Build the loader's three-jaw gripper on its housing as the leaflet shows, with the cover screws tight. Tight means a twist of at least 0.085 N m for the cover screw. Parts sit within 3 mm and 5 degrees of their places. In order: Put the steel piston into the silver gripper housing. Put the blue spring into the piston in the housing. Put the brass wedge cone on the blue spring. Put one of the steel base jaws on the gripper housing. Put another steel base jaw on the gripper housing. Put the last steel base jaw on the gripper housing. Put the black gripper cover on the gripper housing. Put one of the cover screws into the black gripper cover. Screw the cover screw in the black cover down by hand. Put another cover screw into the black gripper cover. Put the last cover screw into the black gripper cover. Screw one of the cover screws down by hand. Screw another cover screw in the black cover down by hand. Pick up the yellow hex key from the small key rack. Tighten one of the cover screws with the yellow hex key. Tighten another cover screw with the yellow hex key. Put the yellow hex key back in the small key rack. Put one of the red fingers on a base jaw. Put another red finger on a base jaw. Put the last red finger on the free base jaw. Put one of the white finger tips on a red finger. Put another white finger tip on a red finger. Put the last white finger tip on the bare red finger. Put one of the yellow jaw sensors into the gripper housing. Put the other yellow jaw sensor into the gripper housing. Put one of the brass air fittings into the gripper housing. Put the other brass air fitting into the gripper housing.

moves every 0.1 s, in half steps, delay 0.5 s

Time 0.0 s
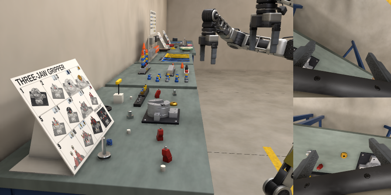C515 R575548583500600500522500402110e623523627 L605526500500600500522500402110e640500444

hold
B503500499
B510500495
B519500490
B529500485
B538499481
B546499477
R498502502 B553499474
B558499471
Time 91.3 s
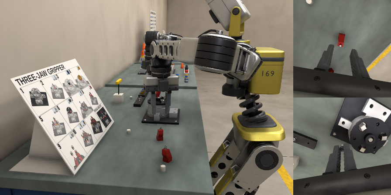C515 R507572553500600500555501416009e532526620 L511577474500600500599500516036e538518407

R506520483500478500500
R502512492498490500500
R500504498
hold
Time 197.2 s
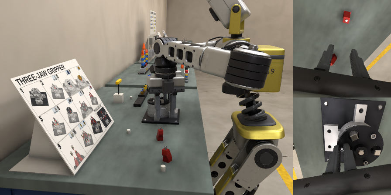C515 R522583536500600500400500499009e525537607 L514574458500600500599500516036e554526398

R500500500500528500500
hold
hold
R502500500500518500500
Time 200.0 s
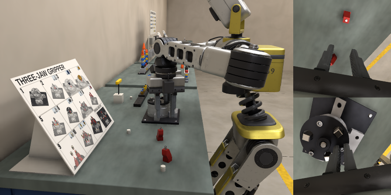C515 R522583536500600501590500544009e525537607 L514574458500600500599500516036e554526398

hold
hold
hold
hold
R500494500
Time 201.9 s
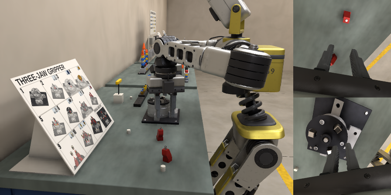C515 R522576536500600500588500547016e525530607 L514574458500600500599500516036e554526398

R489500496500396500500
R488500498500396500500
R488500498500398500500
R491500496500398500500
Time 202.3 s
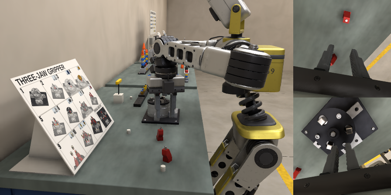C515 R521576535500600500543500590016e524531606 L514574458500600500599500516036e554526398

R491500496500398500500
R491500496500398500500
R489500496500398500500
R488500498500398500500
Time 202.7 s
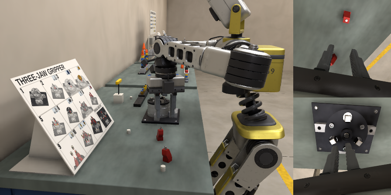C515 R518576534500600500468500595016e524532605 L514574458500600500599500516036e554526398

R490500498500396500500
R491502496498396500500
R491502496498398500500
R491500496500398500500
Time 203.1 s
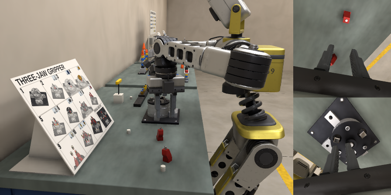C515 R516576533500600500412500547016e524532604 L514574458500600500599500516036e554526398

R491500496500398500500
R491500496500398500500
R489500496500398500500
R489500496500396502500
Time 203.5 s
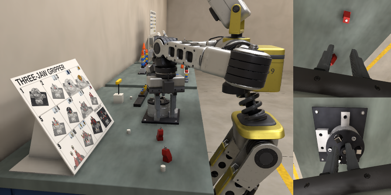C515 R514576533500600500404500472016e523533604 L514574458500600500599500516036e554526398

R489500496500396502500
R491500496500398500500
R491500496500398500500
R491500496500398500500
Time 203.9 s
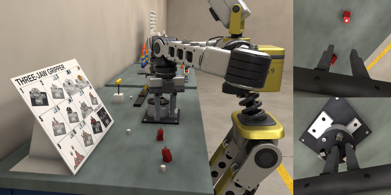C515 R512576532501600500450500413016e523533602 L514574458500600500599500516036e554526398

R491500496500398500500
R491500496500400500500
R493500496500418500500
R494500499500442500500
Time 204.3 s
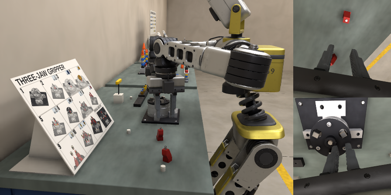C515 R509576531500600500525500403016e522533601 L514574458500600500599500516036e554526398

R498500500500468500500
hold
hold
hold
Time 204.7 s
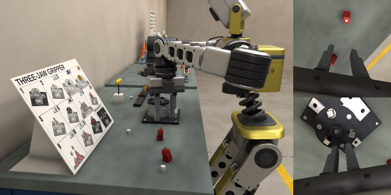C515 R508576530500600500578500438016e522533600 L514574458500600500599500516036e554526398

hold
R500504500
R500508500
R500512500
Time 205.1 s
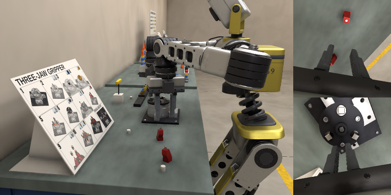C515 R507576530500600500589500454016e522533600 L514574458500600500599500516036e554526398

R500516502
R498516502
R498512500
hold
hold
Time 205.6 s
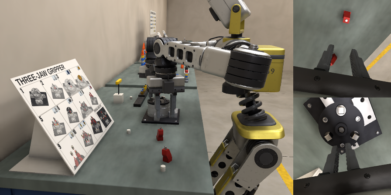C515 R507578530500600500589500454016e522534600 L514574458500600500599500516036e554526398

hold
hold
R500502500
R500504500
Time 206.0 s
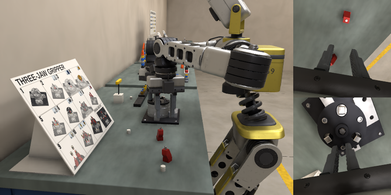C515 R507580530500600500589500454016e522535600 L514574458500600500599500516036e554526398

R502508500
R502508500
R500506500
R500504498
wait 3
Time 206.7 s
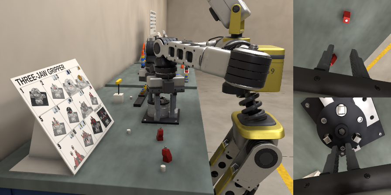C515 R507581530500600500589500454016e522536600 L514574458500600500599500516036e554526398

R500500500500500500484
hold
hold
hold
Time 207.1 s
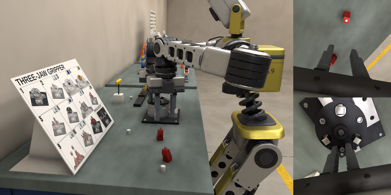C515 R507582530500600500589500454016e522536600 L514574458500600500599500516036e554526398

hold
hold
R500502500
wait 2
R500502502500522500500
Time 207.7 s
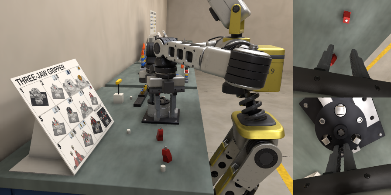C515 R507582530500600500589500454008e522536600 L514574458500600500599500516036e554526398

R500502502500548500500
R500502500502576500500
R500502500502596500500
R500502500500604500500
R500502500500606500500
R502502500500608500500
R502502500500608500500
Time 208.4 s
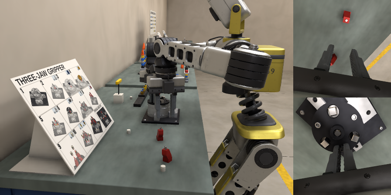C515 R507582530500600500575500434008e522536600 L514574458500600500599500516036e554526398

R502502500500606500500
R502502500500606500500
R502502500500608500500
R502502498500608500500
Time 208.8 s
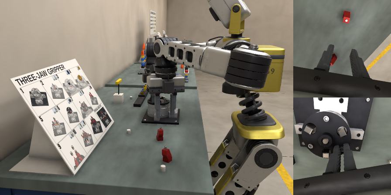C515 R507582530500600500507500400008e522537600 L514574458500600500599500516036e554526398

R502502498500606500500
R500502498500606500500
R500502498500608500500e500492502
R500502498498608500500e500486502
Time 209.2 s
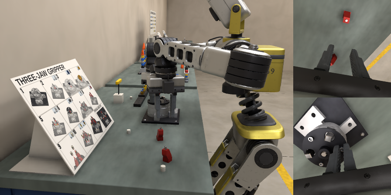C515 R507582530500600500433500426008e522537600 L514574458500600500599500516036e554526398

R500502500500606500500
R500502500500606502500
R498502500500608502500
R498502500500608500500
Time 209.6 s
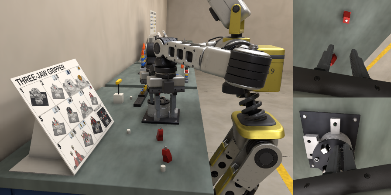C515 R507582530500600500400500496008e522538600 L514574458500600500599500516036e554526398

R498502500500608500500
R498502500500608500500
R498502500500608500500
R498502500500608500500
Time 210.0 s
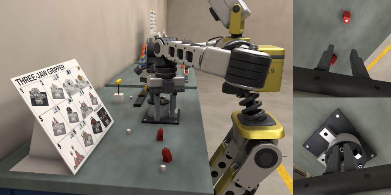C515 R508582530500600500435500576008e522537600 L514574458500600500599500516036e554526398

R498500500500606500500
R498500500500606500500
R498500500500608500500
R498500500500604500500
